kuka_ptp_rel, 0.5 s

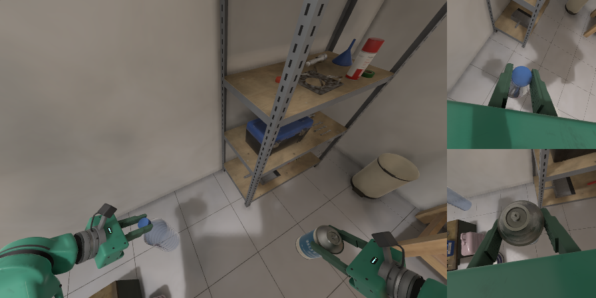R joints 34 -34 30 134 89 -127 0, 359 -279 558, 63 39 -67, 53 -85 0, 67. L joints 23 -40 53 109 85 -124 171, 405 237 534, 50 -50 -71, -71 -71 0, 30. Torso joints 102. Base. Head 0 50. Camera 278 0 1041, 64 0 -76, 0 -100 0

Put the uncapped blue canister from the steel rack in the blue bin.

R: PTP_REL {A1 -0.24, A2 -0.03, A3 -0.59, A4 0.38, A5 -0.70, A6 1.14, A7 -0.90}
R: GRIP(58.2)
L: PTP_REL {A1 0.12, A2 0.29, A3 0.12, A4 -0.32, A5 0.12, A6 -0.15, A7 0.02}
L: GRIP(20.6)
SET_base({forward -125.5, left 81.2, turn_left 2.09})
